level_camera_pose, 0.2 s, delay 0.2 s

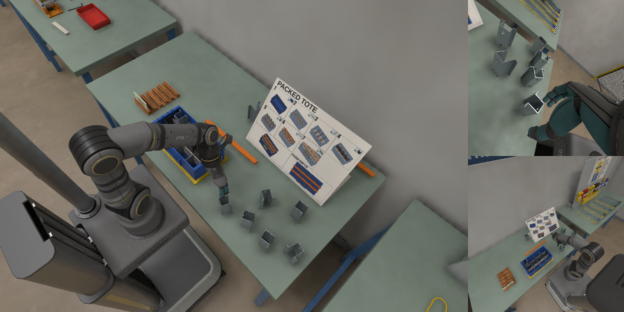R -43 883 430, -7 99 16, 36 17 -92, 52, tips 12 7 104, 18 72 105, 3 71 105. Base. Camera 1031, 0 85 52, 100 0 0
R489721358493599516536517408052t500500500i500500500m500500500 B500500500

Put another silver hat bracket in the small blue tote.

R493725348494599516533517407052
